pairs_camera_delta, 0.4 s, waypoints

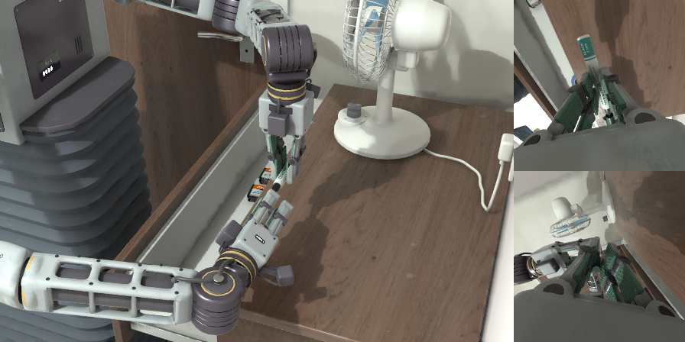R 28 65 1179, 38 -53 76, -52 56 65, 15. L 53 -7 1246, 2 82 57, 93 20 -32, 15. Camera 1770, -2 -82 -57

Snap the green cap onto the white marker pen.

R: position x=+2 y=-2 z=+3 grip=-14 | L: position x=+0 y=+0 z=+0 grip=-14
